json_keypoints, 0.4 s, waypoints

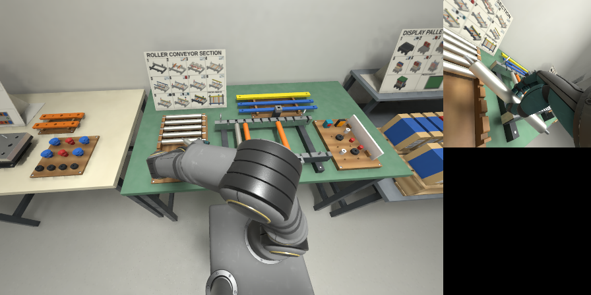R 360 205 934, 24 -21 -95, 70 -63 32, 20, tips 13 23 104, 20 56 105, 6 56 105. Base. Camera 10 154 1466, 57 -4 -82, -7 -100 0
{"arm": {"points": [330.7, 230.5, 1047.8, 345.4, 217.4, 927.7, 373.6, 192.2, 940.6], "thumb": [12.8, 23.3, 104.2], "index": [19.8, 55.7, 105.5], "middle": [5.7, 55.9, 105.2]}, "base": [0.0, 0.0, 0.000]}

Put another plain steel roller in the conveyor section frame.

{"arm": {"points": [385.8, 164.5, 1047.2, 392.8, 140.0, 929.2, 400.0, 117.3, 937.1], "thumb": [13.9, 35.7, 101.0], "index": [19.0, 49.9, 104.1], "middle": [5.2, 50.1, 103.3]}}
